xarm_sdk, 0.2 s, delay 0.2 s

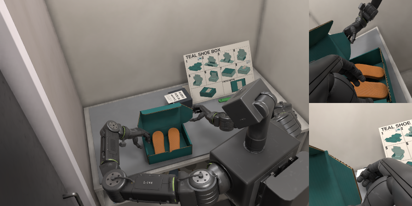R 500 -101 164, 61 62 -49, 78 -58 23, 44, tips 12 11 104, 18 68 105, 3 68 105, -11 68 102, -23 70 92. L 505 185 148, -22 -21 -95, 1 98 -22, 31, tips 12 -17 104, 18 -61 105, 3 -61 105, -11 -61 102, -23 -63 91. Base. Camera -301 579 1203, 64 -38 -67, -57 -81 -9
right.set_servo_cartesian([499.8, -101.0, 164.2, 154.9, -57.1, 74.8])
right.set_gripper_position(462)
right.move_thumb(12.4, 11.2, 104.3)
right.move_index(17.6, 67.5, 105.5)
right.move_middle(3.1, 67.6, 105.4)
right.move_ring(-10.6, 68.1, 102.0)
right.move_little(-22.9, 69.7, 92.2)
left.set_servo_cartesian([505.5, 185.5, 148.1, -167.2, -12.3, 176.6])
left.set_gripper_position(326)
left.move_thumb(12.5, -17.5, 104.4)
left.move_index(17.8, -60.8, 105.2)
left.move_middle(3.0, -61.3, 105.1)
left.move_ring(-10.5, -61.1, 102.5)
left.move_little(-23.0, -63.0, 91.4)
base.move(0.0, 0.0, 0.0)

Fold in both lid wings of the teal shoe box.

right.set_servo_cartesian([495.7, -102.5, 157.2, 154.8, -57.0, 74.9])
right.set_gripper_position(458)
right.move_thumb(12.5, 11.3, 104.3)
right.move_index(17.3, 67.2, 105.3)
right.move_middle(3.1, 67.2, 105.4)
right.move_ring(-10.6, 68.3, 102.0)
right.move_little(-22.9, 69.9, 92.1)
left.set_servo_cartesian([505.3, 178.3, 128.0, -175.5, -3.4, 168.2])
left.set_gripper_position(329)
left.move_thumb(12.5, -17.2, 104.6)
left.move_middle(3.0, -61.3, 105.2)
left.move_ring(-10.5, -61.3, 102.5)
